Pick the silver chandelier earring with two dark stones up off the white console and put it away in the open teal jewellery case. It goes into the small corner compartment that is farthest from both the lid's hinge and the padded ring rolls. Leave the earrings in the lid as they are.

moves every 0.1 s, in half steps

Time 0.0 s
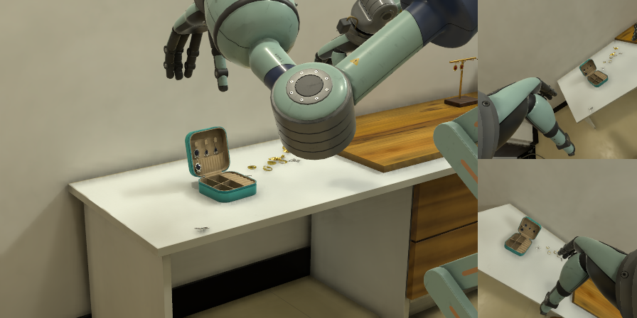C518 R543595640500600500444500583096t515488623i521606624m504606625r487607622e635549648 L481569566500600500556500417096t515512623i521394624m504394625r487393622e519560477

R501498498 L502498497
R501498498 Lm500502500
Li498500500m500519499r500511501
Li496500500m500544485r500542494
Li495500500m502555462r502563467
Lm502541456r503551448
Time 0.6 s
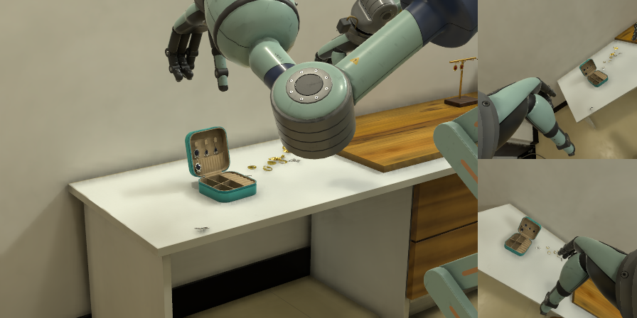C518 R543595640500600500444500583096t515488623i521606624m504606625r487607622e635549648 L481569566500600499556500417080t515512623i517394624m504439609r488437613e519560477

Li498500500m502518469r503523456
hold
Lm500501494r500500492
Li499500500m500500495r500500496
L500510507t500497501i500504501
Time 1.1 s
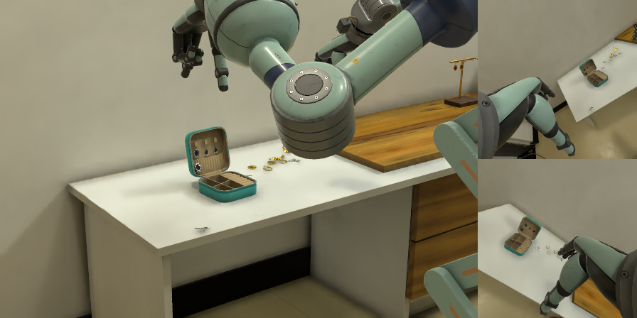C518 R543595640500600500444500583096t515488623i521606624m504606625r487607622e635549648 L481569566500600500556500417072t515512623i515395624m506457576r490460567e519560477

L499524521502496501500t500493501i500507501
L499546535502494501500t500490501i500509501
L501566543500492500500t500489500i500510500
L501582548500490500500t500491499i500510496
L498590548502490501500t500491494i500510491
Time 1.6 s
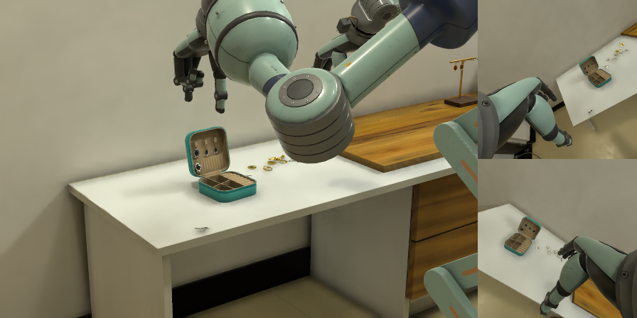C518 R543595640500600500444500583096t515488623i521606624m504606625r487607622e635549648 L481583576500600499561500421050t515499624i515410624m506457574r490460567e519563482

L497594546502490501500t500489488i500510487
L499596539502490501500t501489484i501509486
L499596535502490501500t501490488i501509491
L499594535502492501500t500491493i501509496
L499598535502490501500t500490498i501510500
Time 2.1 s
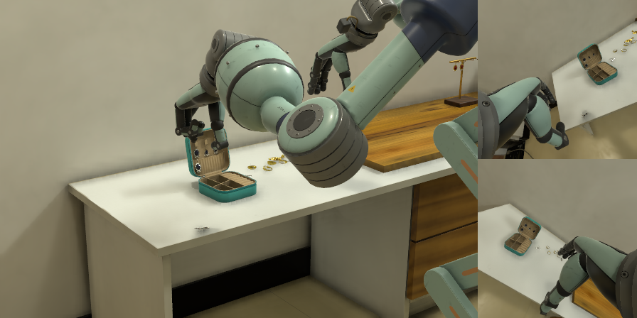C518 R543595640500600500444500583096t515488623i521606624m504606625r487607622e635549648 L480608587500600500567500426026t516482607i516426608m506457574r490460567e525575491

L500598531502490501500t501490499i501505500
L502600527500490500500i501505500
L497598524500490500500t500501499i500503498r500500499
L498592522502492501500t500495497i502511495m500500498r500500497
L499578516501492503500t500502500i500501500m500500501r500499500
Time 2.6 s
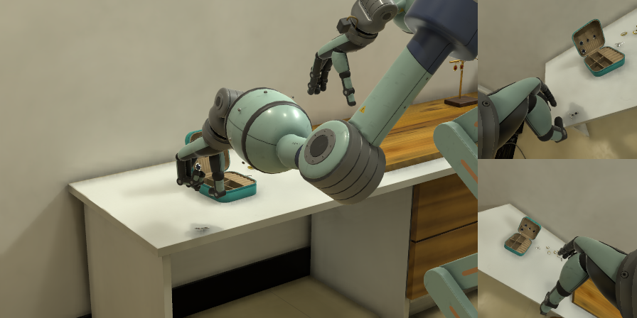C518 R543595640500600500444500583096t515488623i521606624m504606625r487607622e635549648 L479634595500600500573500432013t517474605i518436606m506457573r490460565e532585501

L501556510t501498501m500500501r500500501
L501532503t501495499i500503500m500499500r499500500
L501514498t500499501i499498501m500499500r499500500
L502504497500498500500
L502500497m500500501r500500501
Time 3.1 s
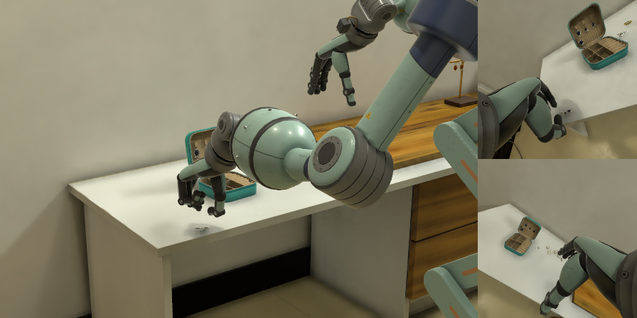C518 R543595640500600500444500583096t515488623i521606624m504606625r487607622e635549648 L479643596500600500575500434010t518471606i518435607m506456574r489460566e535588505

hold
hold
hold
hold
L502496497
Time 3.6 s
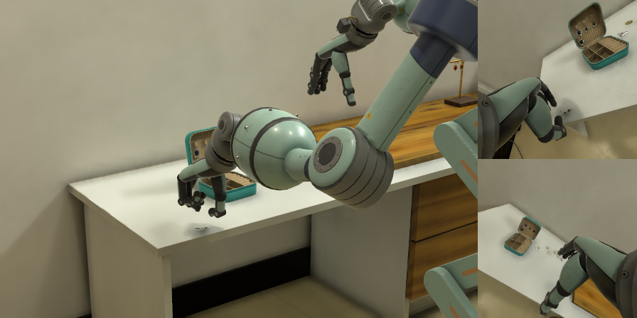C518 R543595640500600500444500583096t515488623i521606624m504606625r487607622e635549648 L479643596500600500575500434012t517472607i517434608m506456574r490460566e535588505

hold
hold
hold
L497508505
L494518513
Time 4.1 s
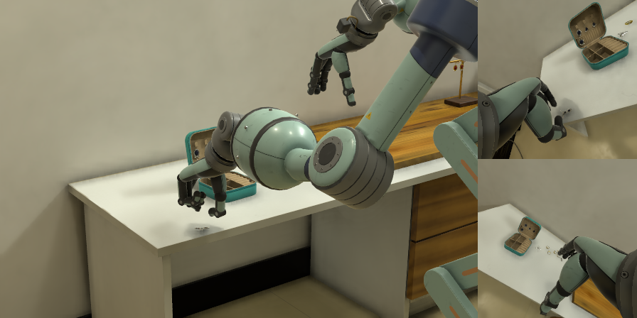C518 R543595640500600500444500583096t515488623i521606624m504606625r487607622e635549648 L479643596500600500575500434012t517472607i517434608m506456574r490460566e535588505

L495530516
L496534514500502500500
L497532505
L498526499
L501518498
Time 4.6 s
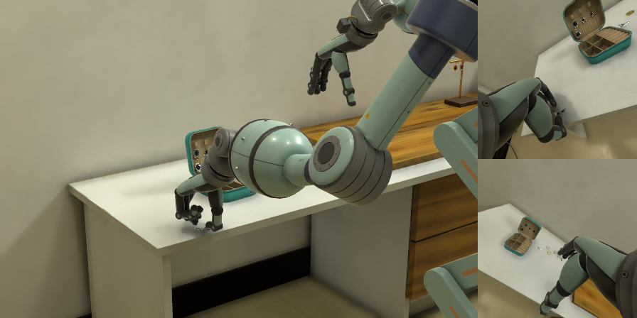C518 R543595640500600500444500583096t515488623i521606624m504606625r487607622e635549648 L478652599500600500575500434012t517472607i517434608m506456574r490460566e536589510

L501510498
hold
hold
Lt500498499i500501500
Lt500495499i500505500
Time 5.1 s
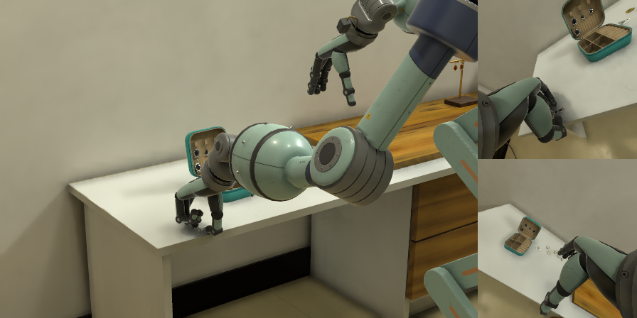C518 R543595640500600500444500583096t515488623i521606624m504606625r487607622e635549648 L478653599500600500575500434011t517472607i517434608m506456574r490460566e536589511

Lt500495500
Li500505500
Li500505500
Lt500499500i501505500
Lt500498500i500505500
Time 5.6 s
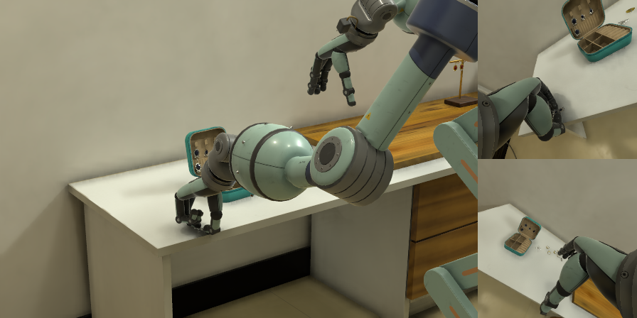C518 R543595640500600500444500583096t515488623i521606624m504606625r487607622e635549648 L478653599500600500575500434003t517466607i518441608m506456574r490460566e536589511

Lt500497500i500505500
Lt500497500i500505500
Lt500497500i501505500
Lt500499500i500501500
L503494499t500499499i500501499m500500499r500500499
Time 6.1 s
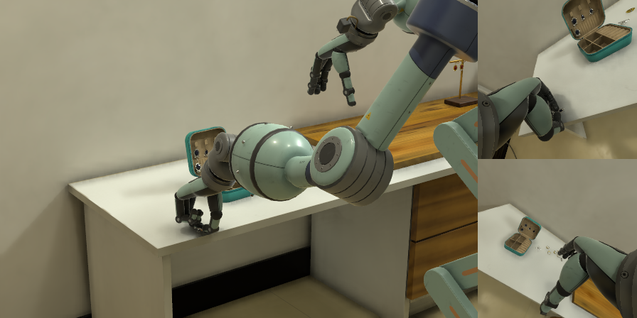C518 R543595640500600500444500583096t515488623i521606624m504606625r487607622e635549648 L477653599500600500575500434000t517463607i519447608m506456574r490460566e536589511

L503488499t500498498i500502498m500500497r500500497
L501482498t501496498i501505498
L501476498t500498499i500503499m500500497r500500497
L501470498i500502500m500500497r500500497
L501466498m500500497
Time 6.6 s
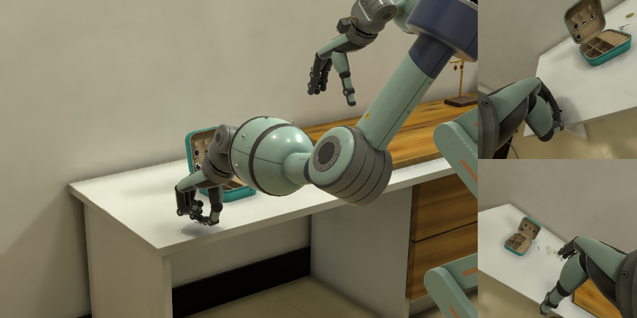C518 R543595640500600500444500583096t515488623i521606624m504606625r487607622e635549648 L478648599500600500575500434000t517463606i519448608m506456570r490460562e536588509

L501464498r500499498
L503466499
L501472498
L501480498
L502488497
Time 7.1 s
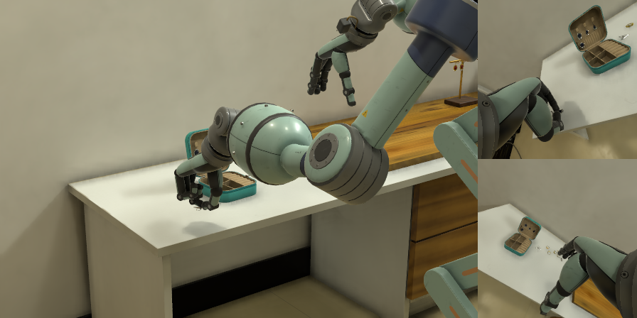C518 R543595640500600500444500583096t515488623i521606624m504606625r487607622e635549648 L478641599500600500575500434000t517463606i519448608m506456568r490459560e534587508

L501494498
hold
hold
L503496502500504500500
L505492508498512503500
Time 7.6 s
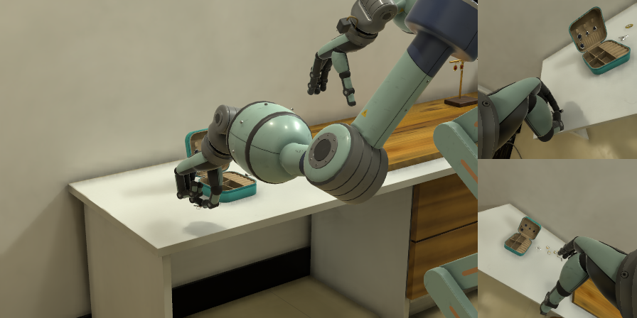C518 R543595640500600500444500583096t515488623i521606624m504606625r487607622e635549648 L478640599500600500574500433000t517463606i519448608m506456568r490459560e534587508

L505488518496520507500
L507486526495528508500
L509486531494534510500
L510488532495536511500
L512490534495536511500
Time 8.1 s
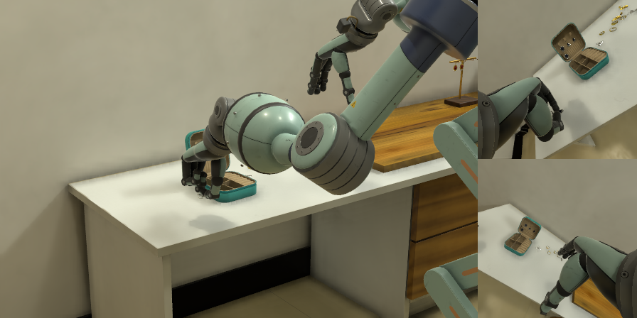C518 R543595640500600500444500583096t515488623i521606624m504606625r487607622e635549648 L479638606491600496555501416000t517463606i519448608m506456568r490459560e529584510

L511492535495536511500
L512492538497536512500
L513492536497536512500
L512492534500536512500
L513492532500536512500
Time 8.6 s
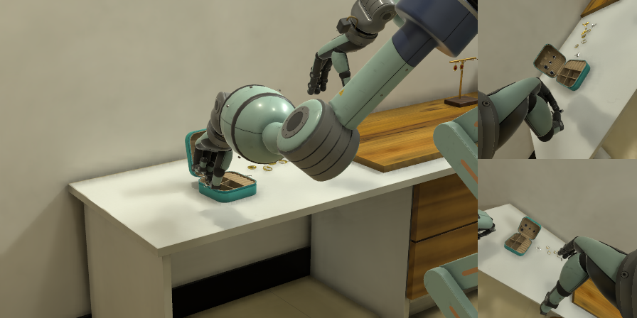C518 R543595640500600500444500583096t515488623i521606624m504606625r487607622e635549648 L482636616479598498524503403000t517463606i519448608m506456568r490459560e525580516

L515494533500536512500
L514494535501536513500
L512496534501536513500
L510498532501538513500
L509498531504538512500
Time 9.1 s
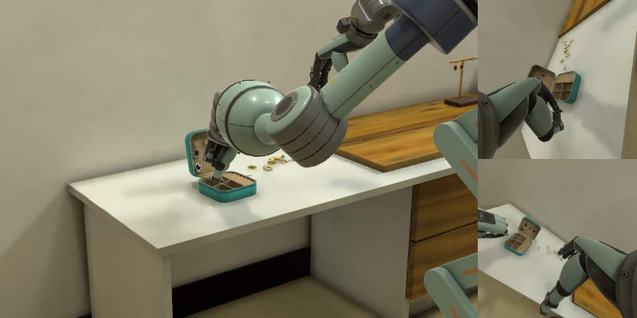C518 R543595640500600500444500583096t515488623i521606624m504606625r487607622e635549648 L484635626468595507491504401000t517462606i519448608m506456568r490459560e521577521

L509500531504536512500
L510500530504536512500
L514502530507536511500
L514504527507536511500
L512506526505536510500
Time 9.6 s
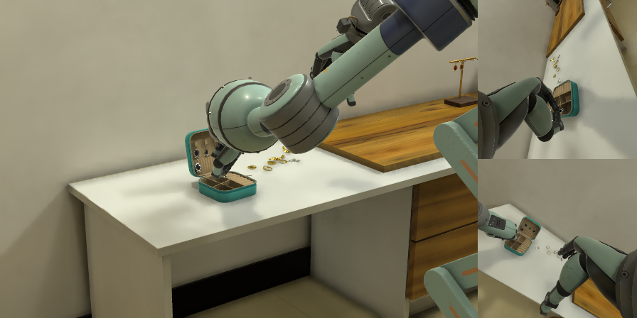C518 R543595640500600500444500583096t515488623i521606624m504606625r487607622e635549648 L486637635463590522459506409000t517462606i519448608m506456568r490459560e519574527

L508506524506532509500t501499500i501502498
L508508521507528507500
L507508516506520506500
L504504512504514505500
L504502505
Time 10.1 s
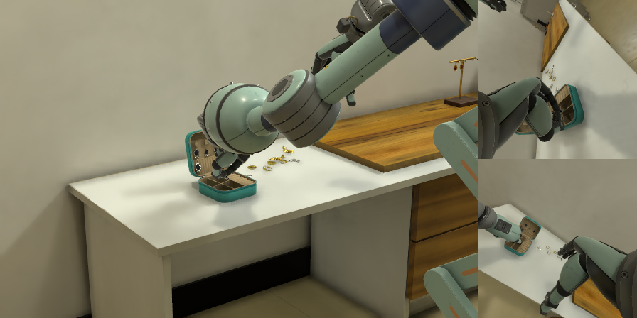C518 R543595640500600500444500583096t515488623i521606624m504606625r487607622e635549648 L488639641464587535439507421000t518463606i520448607m506456568r490459560e521574534

L504500500
hold
hold
hold
L500506496499500502500
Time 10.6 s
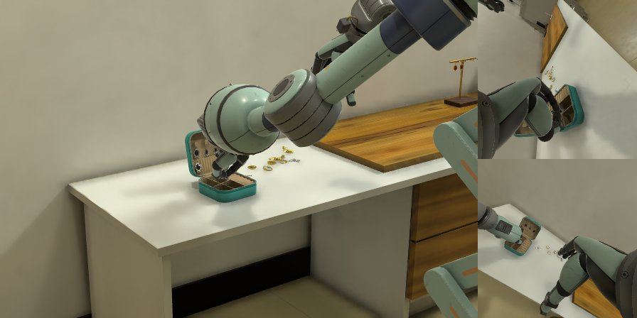C518 R543595640500600500444500583096t515488623i521606624m504606625r487607622e635549648 L488639641464586535439507421000t518463606i520448607m506456568r490459560e521574535

L500514496
L504520498
L506518499
L504514498
L500506496
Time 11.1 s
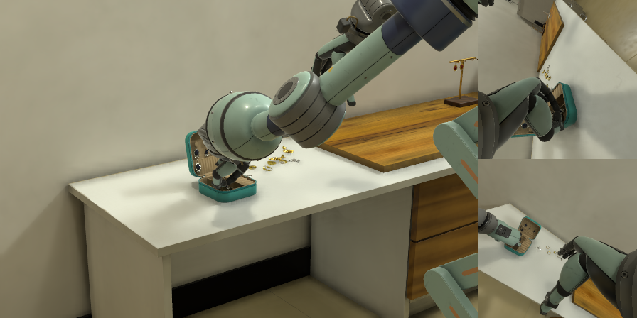C518 R543595640500600500444500583096t515488623i521606624m504606625r487607622e635549648 L488645641464586535438506421000t518463606i520448607m506456568r490459560e523575537

L502500497
hold
hold
hold
Lt500499500i500501500
L502496497t499500500i500501500
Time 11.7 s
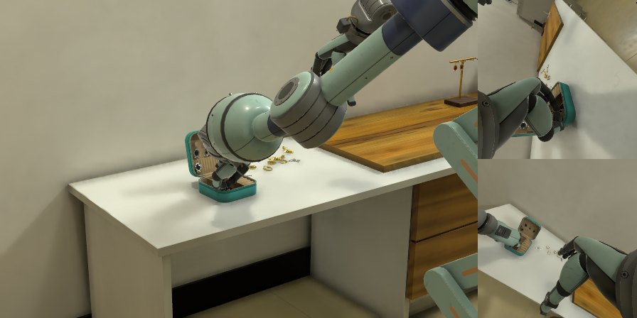C518 R543595640500600500444500583096t515488623i521606624m504606625r487607622e635549648 L488645641464586535439506421000t518463606i520448607m506456568r490459560e523575538

Lt500501500i500499500
hold
Lt501502500i500498500
Li500498500
Lt500503500i500496500m500500501r500500501
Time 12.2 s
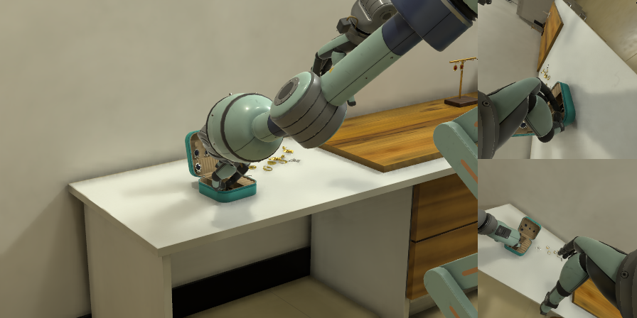C518 R543595640500600500444500583096t515488623i521606624m504606625r487607622e635549648 L488645641464586535439506421000t518465607i520446608m506456568r490459560e523576538

Lt500502500i499495500m500500503r500501503
Lt499500500m500500504r500501504
Li499497500m500500504r500501504
Lt500499500m500500503
hold
Lm500500501r500500501
hold
